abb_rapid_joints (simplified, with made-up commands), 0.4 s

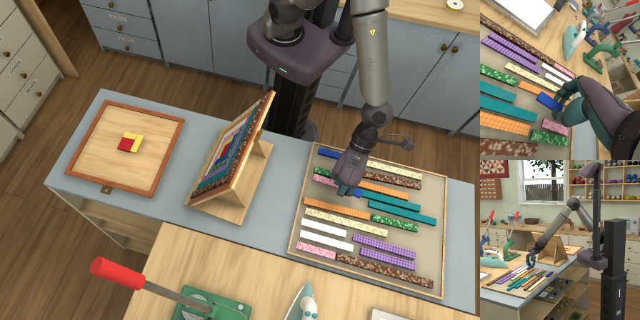R joints -76 39 -8 100 -55 29 98, 321 477 967, 0 0 -100, 95 32 0, 17, tips 15 30 124, 24 62 125, 6 61 125, -10 42 56, -22 42 51. Torso joints 745. Base. Camera 819 525 1894, -33 -31 -89, -70 72 1
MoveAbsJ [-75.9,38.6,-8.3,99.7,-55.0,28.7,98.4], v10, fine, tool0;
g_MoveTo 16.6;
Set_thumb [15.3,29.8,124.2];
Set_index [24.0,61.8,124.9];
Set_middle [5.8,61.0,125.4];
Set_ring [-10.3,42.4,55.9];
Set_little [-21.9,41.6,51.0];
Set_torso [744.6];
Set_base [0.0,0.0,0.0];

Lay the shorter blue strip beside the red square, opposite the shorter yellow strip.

MoveAbsJ [-64.4,21.3,-1.8,106.0,-44.6,33.4,77.0], v300, fine, tool0;
g_MoveTo 1.6;
Set_thumb [15.9,41.1,121.5];
Set_index [23.3,56.9,123.4];
Set_middle [6.1,54.8,122.7];
Set_ring [-10.6,42.6,55.6];
Set_little [-21.5,41.6,50.9];
Set_base [0.0,0.2,0.0];
